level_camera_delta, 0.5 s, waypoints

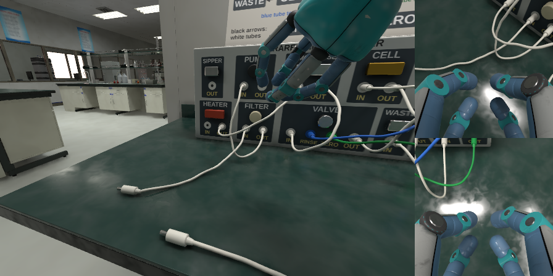R 469 -34 138, 18 82 54, 49 40 -77, 22, tips 0 -18 123, 18 0 123, 0 18 123, -18 0 123. L 99 10 257, -31 69 65, 41 -52 75, 22, tips 0 17 123, 18 0 123, 0 -18 123, -18 0 123. Base. Head 19 19. Camera 194, 0 33 95, 100 0 0

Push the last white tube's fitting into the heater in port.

R500500500500500500501t500500500i500500500m500500500r500500500 L410591419498429499501t500500500i500500499m500500500r500500500
